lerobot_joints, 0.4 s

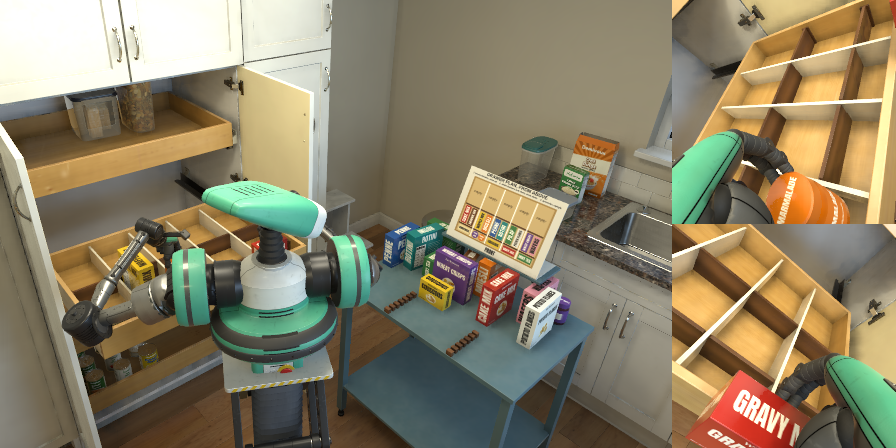R joints 51 23 -41 102 41 -88 19, 521 -48 1104, -2 -1 -100, 88 48 -2, 45, tips 15 17 124, 23 76 125, 7 77 125, -10 43 56, -22 41 51. L joints 13 63 -3 125 61 -78 18, 435 285 1103, 0 0 -100, -96 28 0, 48, tips 16 -17 124, 24 -79 125, 7 -79 125, -10 -43 56, -22 -42 51. Torso joints 380. Base. Camera -1143 126 2153, 84 -21 -50, -22 -97 4
{"right_j1.pos": 50.8, "right_j2.pos": 23.5, "right_j3.pos": -40.5, "right_j4.pos": 101.8, "right_j5.pos": 41.1, "right_j6.pos": -88.1, "right_j7.pos": 19.1, "right_grip.pos": 46, "right_thumb_x.pos": 14.7, "right_thumb_y.pos": 17.0, "right_thumb_z.pos": 124.2, "right_index_x.pos": 23.1, "right_index_y.pos": 76.5, "right_index_z.pos": 125.2, "right_middle_x.pos": 7.1, "right_middle_y.pos": 76.7, "right_middle_z.pos": 125.2, "right_ring_x.pos": -10.1, "right_ring_y.pos": 42.6, "right_ring_z.pos": 56.0, "right_little_x.pos": -21.8, "right_little_y.pos": 41.5, "right_little_z.pos": 51.4, "left_j1.pos": 13.4, "left_j2.pos": 62.7, "left_j3.pos": -3.4, "left_j4.pos": 125.0, "left_j5.pos": 61.0, "left_j6.pos": -78.0, "left_j7.pos": 17.8, "left_grip.pos": 50, "left_thumb_x.pos": 15.7, "left_thumb_y.pos": -16.5, "left_thumb_z.pos": 124.3, "left_index_x.pos": 24.4, "left_index_y.pos": -79.3, "left_index_z.pos": 125.4, "left_middle_x.pos": 6.7, "left_middle_y.pos": -78.9, "left_middle_z.pos": 124.9, "left_ring_x.pos": -10.3, "left_ring_y.pos": -43.3, "left_ring_z.pos": 55.9, "left_little_x.pos": -22.0, "left_little_y.pos": -41.9, "left_little_z.pos": 50.9, "t1.pos": 380.2, "forward.pos": 0.0, "left.pos": 0.0, "turn_left.pos": 0.0}

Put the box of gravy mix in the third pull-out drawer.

{"right_j1.pos": 58.1, "right_j2.pos": 10.1, "right_j3.pos": -45.9, "right_j4.pos": 84.0, "right_j5.pos": 35.6, "right_j6.pos": -83.7, "right_j7.pos": 20.3, "right_grip.pos": 31, "right_thumb_x.pos": 19.6, "right_thumb_y.pos": 60.1, "right_thumb_z.pos": 108.2, "right_index_x.pos": 21.2, "right_index_y.pos": 54.3, "right_index_z.pos": 119.8, "right_middle_x.pos": 6.1, "right_middle_y.pos": 54.9, "right_middle_z.pos": 118.1, "right_ring_x.pos": -10.6, "right_ring_y.pos": 42.1, "right_ring_z.pos": 56.4, "right_little_x.pos": -21.4, "right_little_y.pos": 41.5, "right_little_z.pos": 51.4, "left_j1.pos": 12.8, "left_j2.pos": 63.1, "left_j3.pos": -2.6, "left_j4.pos": 125.3, "left_j5.pos": 61.3, "left_j6.pos": -78.0, "left_j7.pos": 17.9, "left_grip.pos": 34, "left_thumb_x.pos": 19.9, "left_thumb_y.pos": -59.7, "left_thumb_z.pos": 109.2, "left_index_x.pos": 21.7, "left_index_y.pos": -55.6, "left_index_z.pos": 120.3, "left_middle_x.pos": 5.9, "left_middle_y.pos": -56.3, "left_middle_z.pos": 117.8, "left_ring_x.pos": -10.7, "left_ring_y.pos": -42.8, "left_ring_z.pos": 55.6, "left_little_x.pos": -21.5, "left_little_y.pos": -41.9, "left_little_z.pos": 50.8, "t1.pos": 380.3, "forward.pos": 0.0, "left.pos": -0.1, "turn_left.pos": 0.0}
